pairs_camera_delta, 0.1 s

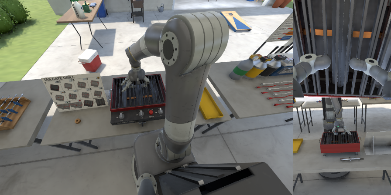R -66 -84 766, 0 57 82, -99 11 -8, 33, tips 0 -33 158, 30 119 162, 0 24 157, -30 124 158. Base. Head -15 55. Camera 774, 0 -57 -82

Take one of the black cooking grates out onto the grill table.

position x=+0 y=+2 z=+3 grip=+6 thumb thumb_x=+0 thumb_y=+0 thumb_z=-1 index index_x=+0 index_y=+6 index_z=-6 middle middle_x=+0 middle_y=+7 middle_z=+3 ring ring_x=+0 ring_y=+1 ring_z=-1 | base forward=+0 left=+0 turn_left=+0.0 | head pan=-0.2 tilt=+0.0
